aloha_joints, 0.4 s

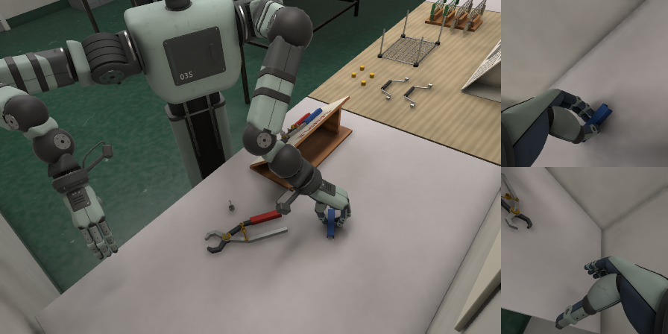R joints 144 79 40 128 59 15 -53, 438 -327 111, 0 -1 -100, 99 11 0, 81, tips 13 -10 103, 18 89 104, 3 89 105, -11 90 102. L joints 109 -8 35 76 68 -4 46, 568 141 18, 2 5 -100, -56 -82 -5, 13, tips 13 -23 105, 21 -49 105, 6 -49 106, -8 -34 55. Torso joints 730. Base. Camera 966 -157 675, -69 21 -69, 39 92 -11
[1.902, -0.143, 0.617, 1.334, 1.193, -0.078, 0.797, 0.17, 0.013, -0.023, 0.105, 0.021, -0.049, 0.105, 0.006, -0.049, 0.106, -0.008, -0.034, 0.055, 2.516, 1.386, 0.692, 2.241, 1.025, 0.263, -0.924, 1.00, 0.013, -0.010, 0.103, 0.018, 0.089, 0.104, 0.003, 0.089, 0.105, -0.011, 0.090, 0.102, 0.730, 0.000, 0.000, 0.000]

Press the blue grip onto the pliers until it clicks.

[1.902, -0.143, 0.616, 1.334, 1.193, -0.078, 0.797, 0.00, 0.016, -0.053, 0.092, 0.017, -0.035, 0.100, 0.004, -0.036, 0.098, -0.008, -0.034, 0.052, 2.516, 1.386, 0.692, 2.241, 1.025, 0.263, -0.924, 1.00, 0.013, -0.010, 0.103, 0.018, 0.089, 0.104, 0.003, 0.089, 0.105, -0.011, 0.090, 0.102, 0.730, 0.000, 0.000, 0.000]
